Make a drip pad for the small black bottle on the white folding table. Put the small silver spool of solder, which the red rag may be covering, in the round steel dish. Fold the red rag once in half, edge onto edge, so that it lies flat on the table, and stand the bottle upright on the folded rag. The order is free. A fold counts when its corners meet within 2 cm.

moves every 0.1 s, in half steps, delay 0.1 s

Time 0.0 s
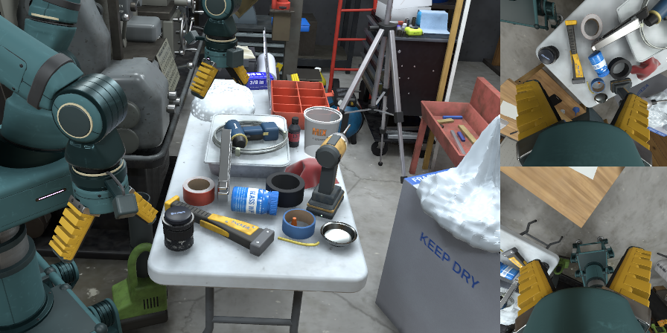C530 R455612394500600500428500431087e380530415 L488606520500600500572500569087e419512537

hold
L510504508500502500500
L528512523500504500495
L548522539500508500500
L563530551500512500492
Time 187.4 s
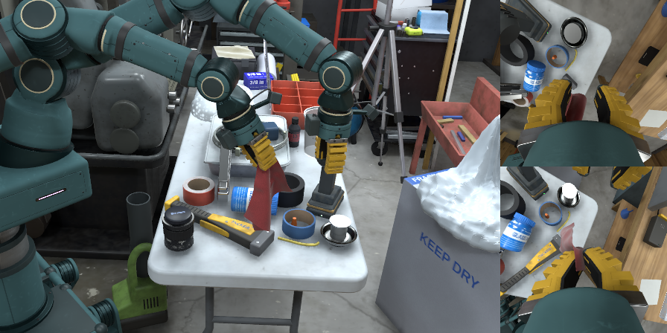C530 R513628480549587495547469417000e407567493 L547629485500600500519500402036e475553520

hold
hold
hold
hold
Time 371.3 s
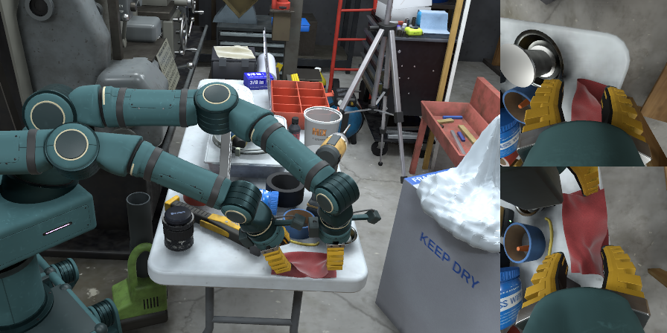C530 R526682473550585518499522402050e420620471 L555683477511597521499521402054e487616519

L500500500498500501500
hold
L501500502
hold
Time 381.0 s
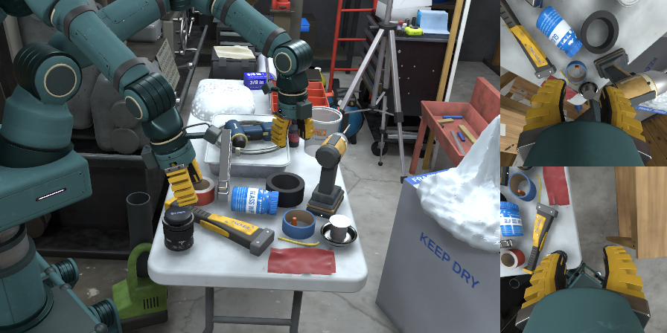C530 R478631457534594500499500400054e395548494 L532636529509600499582493557050e457558569

L505502595498464492500e468492528
L505506595499466494503e471500526
L506510601497464495500
L508514600494466494500
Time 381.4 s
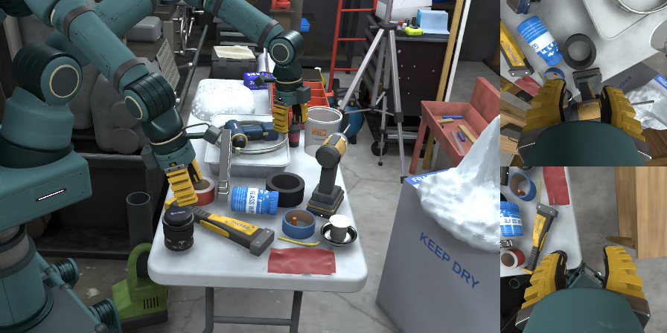C530 R478631457534594500499500400054e395548494 L533637550514599500563491577050e451558575

L509518606493466492500
L510522603493466492500
L510524603494466494500e488536530
L511524605494466494500e489542529
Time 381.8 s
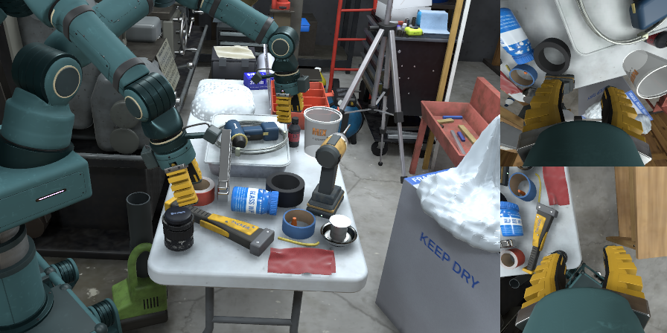C530 R478631457534594500499500400054e395547494 L535641573519598499540493591054e447563582

L510526603494468494500e494542525
L508526604493468492503e494544522
L505526604492472491500e493548523
L503526603491478489500e494556525
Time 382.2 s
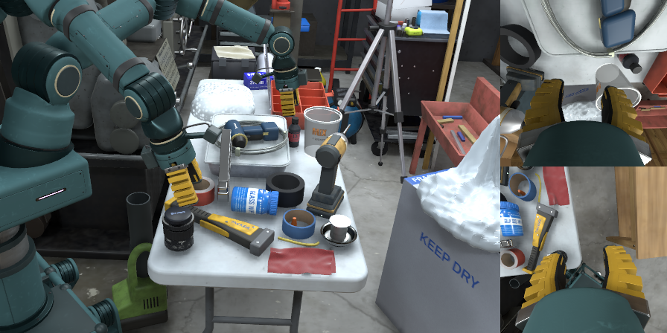C530 R478631457534594500499500400054e395548494 L537647596524597499516497599054e445574587

L502526598488484488500
L500526591488488488496
L498520568492492491500
L498514548496494493500
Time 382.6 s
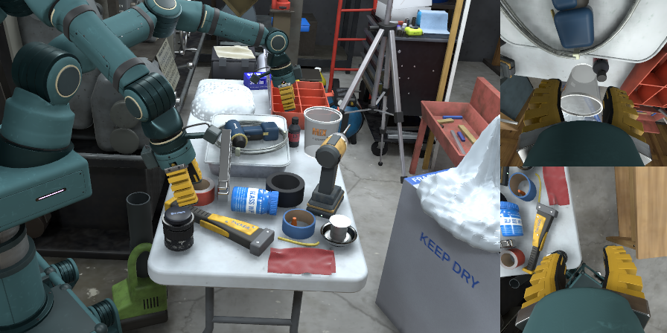C530 R478631457534594500499500400054e395547494 L537652617532595494505505600058e445587591

L502506522498498497506
hold
hold
hold
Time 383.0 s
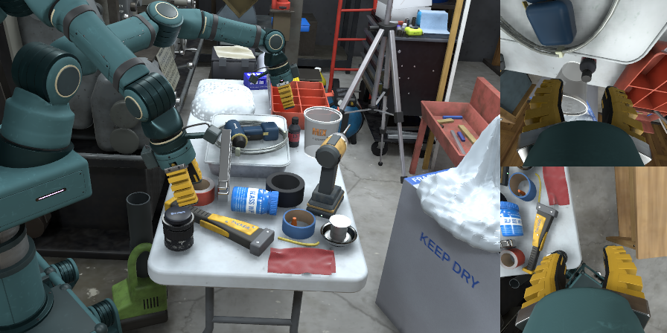C530 R478631457534594500499500400054e395547494 L537653621534594493503507600056e446589590

hold
L500500500
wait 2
L505522501
L514546504
L518560503
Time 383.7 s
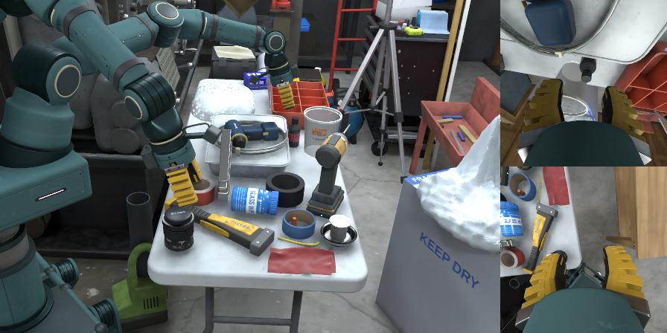C530 R477631457534594500499500400054e395547494 L538657622534594492503507600056e448593589

L520560502
L519556500
L518554499
L513546499
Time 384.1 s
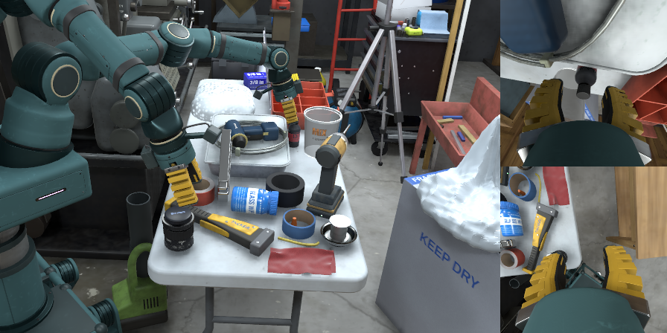C530 R478631457534594500499500400054e395547494 L542669622534594492504507600056e456605583

L507538500
L505532501
L507528500
L506518499
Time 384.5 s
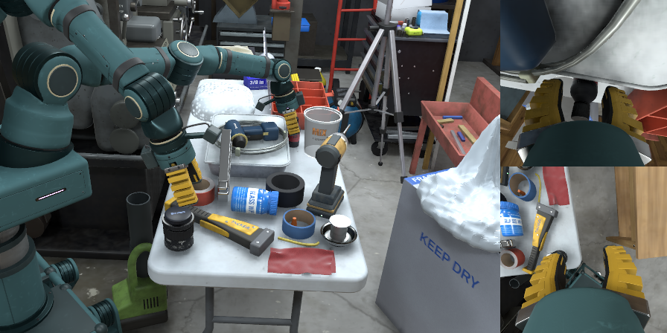C530 R478631457534594500499500400054e395547494 L544677622534594492504507600056e463615574

Re500500500
L498500501
L498498501502500499490e498492501
hold
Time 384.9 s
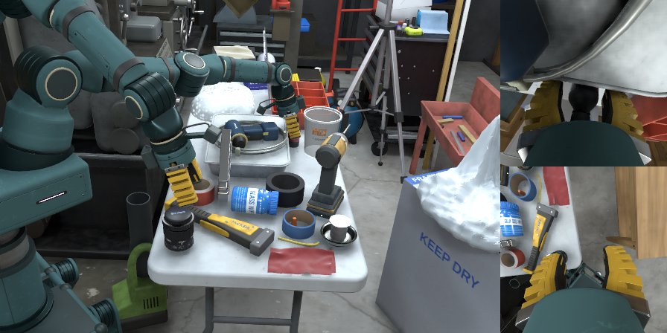C530 R478631457534594500499500400054e395547493 L544679622534594493503506600056e464616572

L500500500
hold
hold
L500500500500500500493
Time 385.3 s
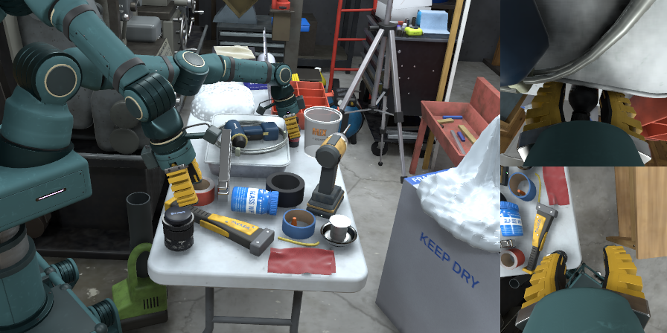C530 R478631457534594500499500400054e395547493 L544679622534594493503506600047e464616573

hold
hold
L502500499500500500484
hold
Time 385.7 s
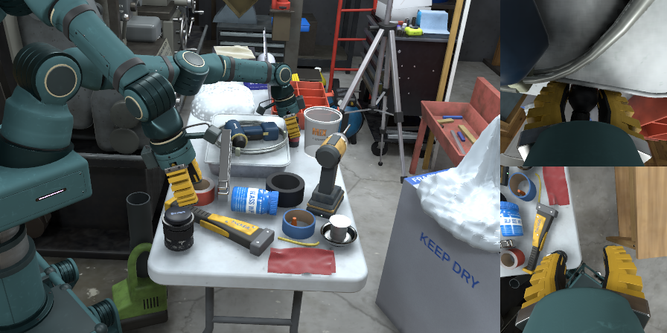C530 R478631457534594500499500400054e395547493 L544679622534594493503506600038e464616572

hold
hold
hold
hold
L500502500497500499490
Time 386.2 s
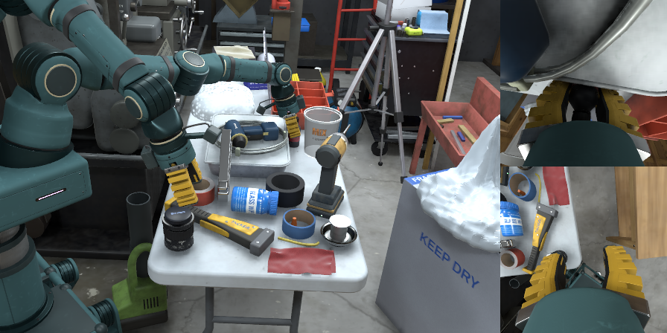C530 R478631457534594500499500400054e395547493 L544679622534594494503506600035e464616572

hold
hold
hold
hold
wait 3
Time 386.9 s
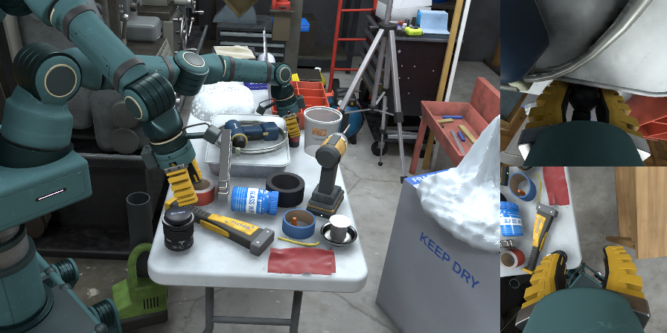C530 R478631457534594500499500400054e395547493 L544679622534594493503506600035e464616572

hold
hold
hold
L500480500e474470534
L497456499e454444560
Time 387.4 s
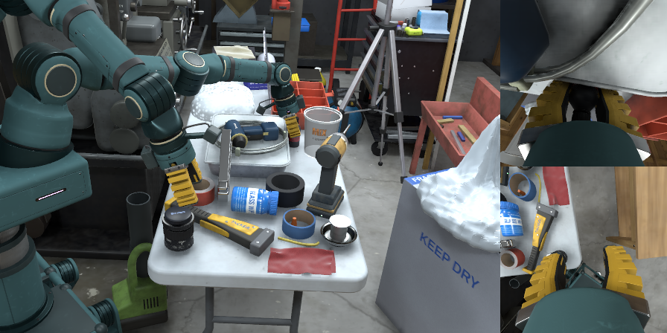C530 R478631457534594500499500400054e395547493 L544679622534594493503507600035e462614575

L491440501500500500500
L492434498
L487426494
L478422487
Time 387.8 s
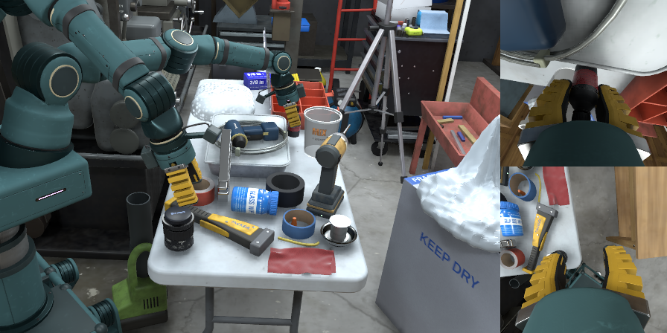C530 R478631457534594500499500400054e395547493 L543666621535594493503506600035e453599586

L471416471
L472422449e448412526
L479444424
L485468407
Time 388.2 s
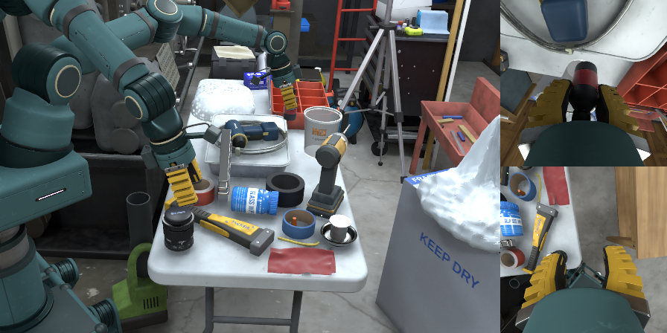C530 R478631457534594500499500400054e395547493 L537649613535594493503506600035e442579591

L488480398
L490484392
L491488394e499448479
L492490396e505454476
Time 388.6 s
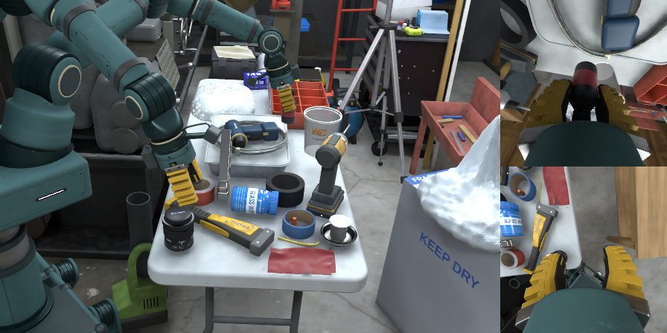C530 R478631457534594500499500400054e395547493 L535645590534594493503506600035e440566588

L493492397e512456472
L492494396e517456467
L493498393e522460462
L494500395e527466459
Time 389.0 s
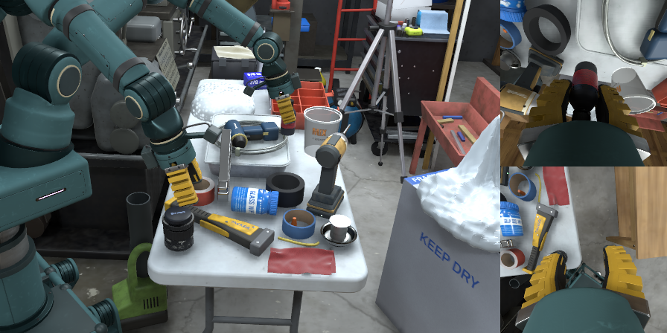C530 R478631457534594500499500400054e395547493 L533643567534594493503506600035e443556580

L493500393e527468456
L493498397e529472455
L493498397e530476452
L494498395e532480451
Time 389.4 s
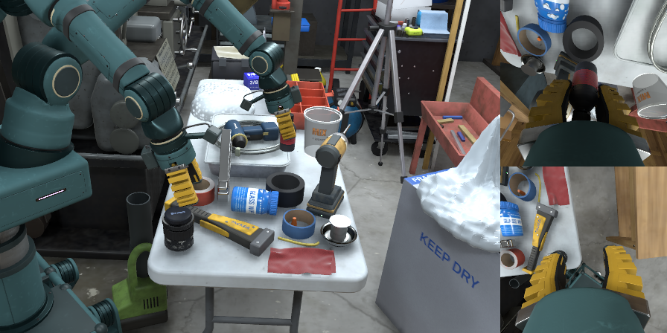C530 R478631457534594500499500400054e395547493 L531643544534594493503506600035e450549570

L495504394e536488451
L498506394e540498453
L501512395e543508454
L506518396e547518454
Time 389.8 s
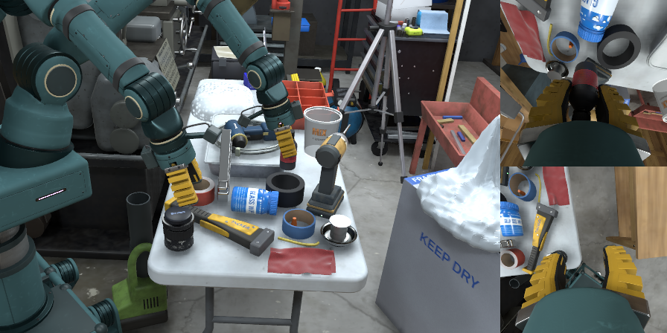C530 R478631457534594500499500400054e395547493 L530644520534594493503506600035e458548560

L510526399e551530456
L514530401e551538453
L515532400e552544451
L516534402
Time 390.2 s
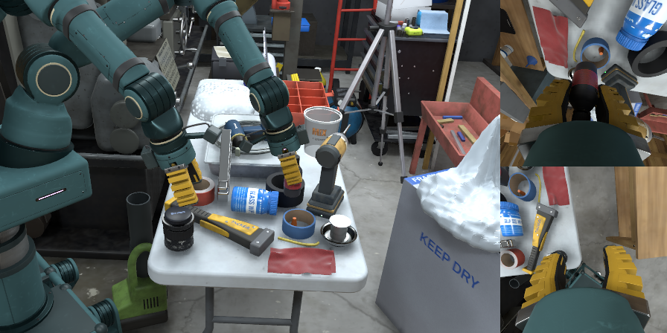C530 R478631457534594500499500400054e395547493 L533651498534594493503506600035e469557549

L515540415
L514546429
L514556450
L513562474e526554478
